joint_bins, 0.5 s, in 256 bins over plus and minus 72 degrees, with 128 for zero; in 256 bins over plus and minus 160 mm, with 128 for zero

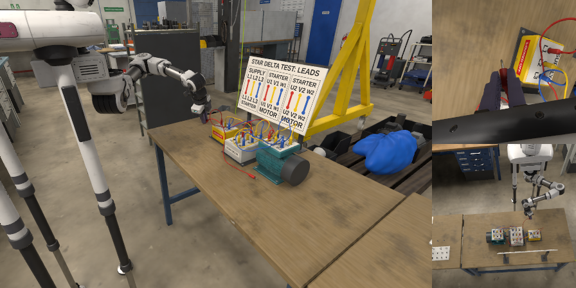R joints -54 103 89 133 -80 -94 -20, 647 -26 169, 30 25 -92, 80 46 39, 11. Torso joints 678. Base. Camera 96 -963 610, 49 74 -47, 83 -55 -1

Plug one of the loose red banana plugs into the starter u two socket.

130 117 121 141 147 135 68 0 128 128 128 128
